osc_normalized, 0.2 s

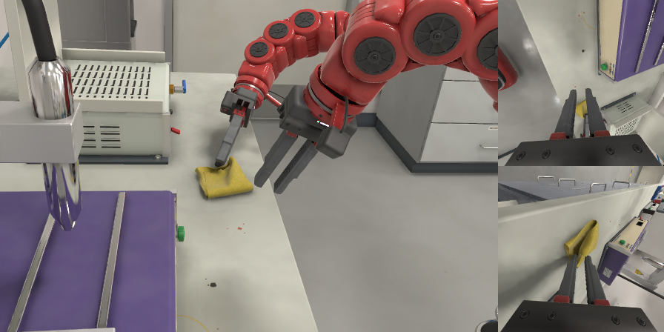R 722 -163 30, 39 71 -58, 3 62 78, 14. L 685 107 148, 32 -30 -90, 94 -5 35, 17. Camera 816 655 483, -15 -86 -49, -99 13 8

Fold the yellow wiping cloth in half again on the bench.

[-0.051, -0.086, 0.066, -0.009, -0.001, 0.000, 0.65, 0.000, 0.000, 0.000, 0.000, 0.000, 0.000, 0.57]
